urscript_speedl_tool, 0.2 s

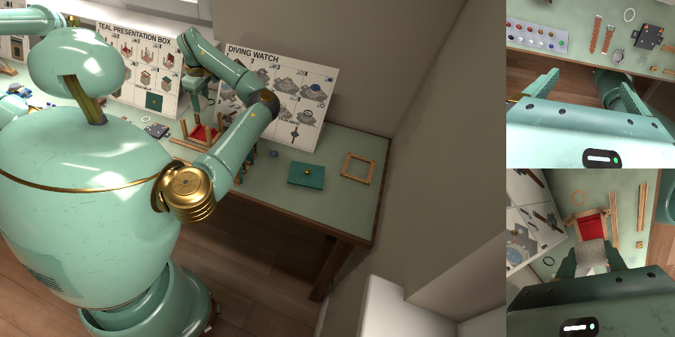R -170 596 809, 0 100 0, -40 0 -91, 49. L -563 540 812, 0 100 0, 91 0 -42, 110. Base. Camera 749, 1 76 65, 100 -2 0

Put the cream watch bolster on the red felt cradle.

speedl(in_tool([0.002, -0.001, 0.045, 0.00, 0.00, 0.00]), a=5) # right
rq_move(165) # right
speedl(in_tool([0.000, 0.000, 0.000, 0.00, 0.00, 0.00]), a=5) # left
rq_move(0) # left
set_base([0.000, 0.000, 0.00])
